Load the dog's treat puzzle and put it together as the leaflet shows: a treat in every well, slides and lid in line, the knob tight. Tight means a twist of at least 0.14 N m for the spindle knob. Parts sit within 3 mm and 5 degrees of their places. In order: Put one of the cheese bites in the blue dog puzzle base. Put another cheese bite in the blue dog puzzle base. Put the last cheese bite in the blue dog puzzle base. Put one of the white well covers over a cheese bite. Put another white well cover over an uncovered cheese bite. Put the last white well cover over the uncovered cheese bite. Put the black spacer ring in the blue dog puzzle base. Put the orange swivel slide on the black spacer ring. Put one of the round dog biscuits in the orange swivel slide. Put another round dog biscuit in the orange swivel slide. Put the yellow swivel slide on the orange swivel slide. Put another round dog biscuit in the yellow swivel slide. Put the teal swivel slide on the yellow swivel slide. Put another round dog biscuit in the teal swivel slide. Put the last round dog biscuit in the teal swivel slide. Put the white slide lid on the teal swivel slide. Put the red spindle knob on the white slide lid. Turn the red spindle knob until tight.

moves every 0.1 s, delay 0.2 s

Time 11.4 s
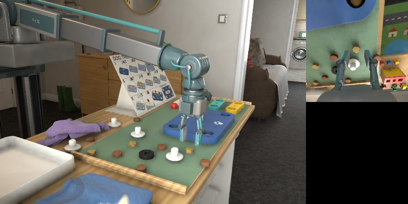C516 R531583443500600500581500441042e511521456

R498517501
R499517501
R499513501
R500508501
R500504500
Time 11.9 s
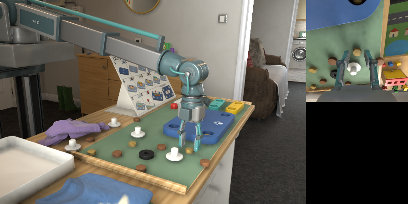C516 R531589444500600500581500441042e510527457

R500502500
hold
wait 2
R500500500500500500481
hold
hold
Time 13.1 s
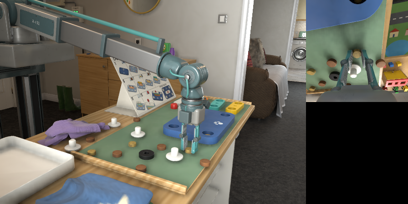C516 R531590444500600500581500441025e510528457

R507473512
R516467526
R525470540
R531478549
R533487552
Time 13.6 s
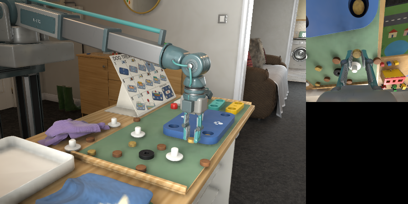C516 R535580451500600500581500441025e514519463

R534493553
R535497554
R535498555
R534499555
R533499555
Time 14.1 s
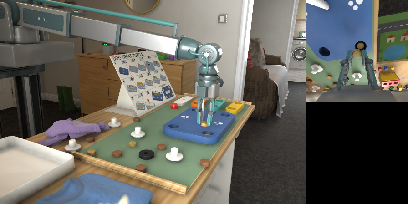C516 R550576473500600500581500441025e528516483

R533500554
R534501554
R535502554
R535501554
R533501553
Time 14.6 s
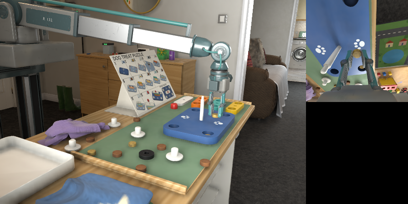C516 R565576496500600500581500441025e541516503

R531502551
R526504544
R520507535
R513508523
R507505512
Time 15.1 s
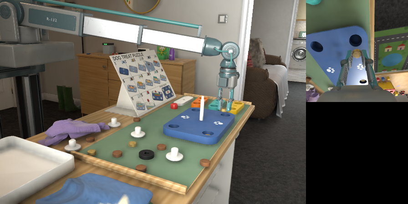C516 R577577516500600500581500441025e553517520

hold
hold
hold
R500506500
R500511500
R500514500
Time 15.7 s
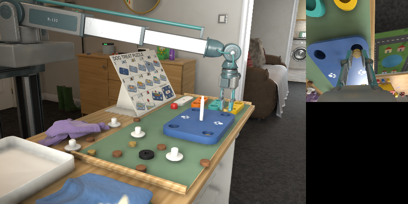C516 R579579519500600500581500441025e555518523

R500512500
R499508500
R499505500
hold
R500502500500500500504
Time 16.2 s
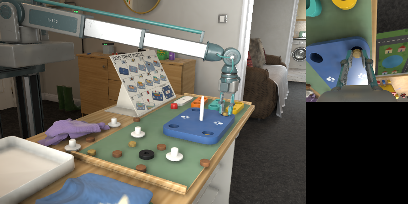C516 R579583519500600500581500441025e555523523

hold
hold
hold
hold
hold
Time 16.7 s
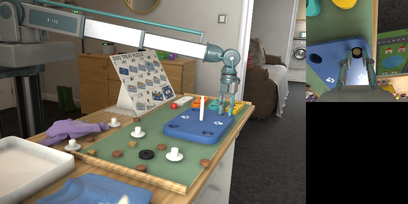C516 R579584519500600500581500441029e555523523

R498491494
R496483485500500500508
R490482467
R484488451
R479496440
R476501437500500500505
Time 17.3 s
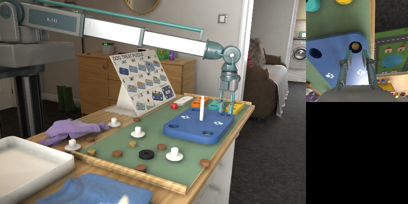C516 R576579510500600500581500441037e552518515

R471503440
R465503445
R457503451
R450501455
R444501460
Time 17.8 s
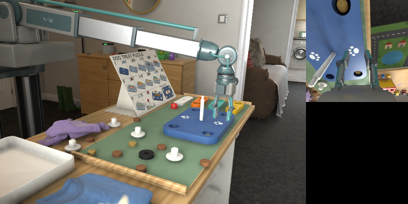C516 R565580488500600500581500441042e540519493

R441500463
R438501467
R437501470
R436501474
R436501478
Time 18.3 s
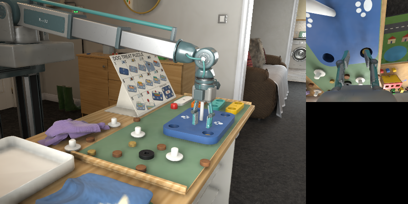C516 R540580471500600500581500441042e515519481

R435501480
R435501480
R435500480
R436500480
R438501480
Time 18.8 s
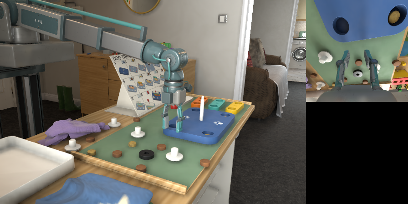C516 R513580462500600500581500441042e489519474

R442502481
R453504485
R465506489
R480506494
hold
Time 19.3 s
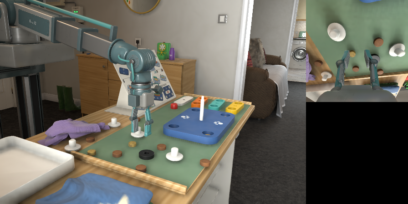C516 R489581455500600500581500441042e468519469

R497501499
hold
hold
hold
R500507501
R500514502
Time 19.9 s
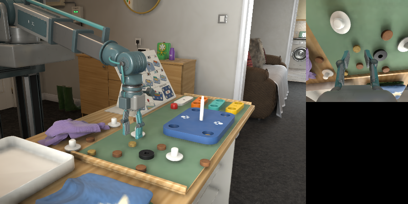C516 R485582454500600500581500441042e466520469

R499518502
R499517501
R499513500
R500508500
hold
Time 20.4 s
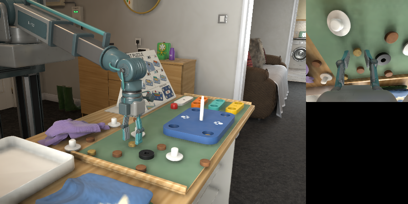C516 R485589455500600500581500441042e466525469

hold
hold
R500500500500500500481
hold
hold
hold
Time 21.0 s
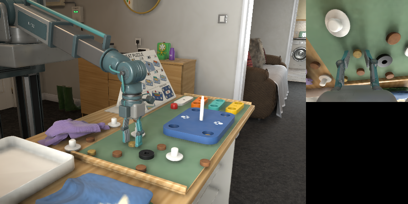C516 R485589455500600500581500441030e466526469

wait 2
R501499501500500500497
R504491503
R509483508
R522479517
R534481527
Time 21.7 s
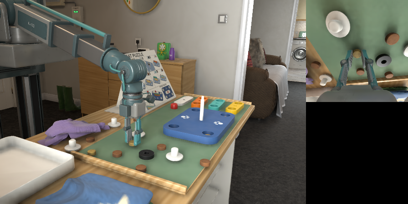C516 R486587455500600500581500441025e467524470

R543485535
R546488538
R547489539
R548491539
R547492537
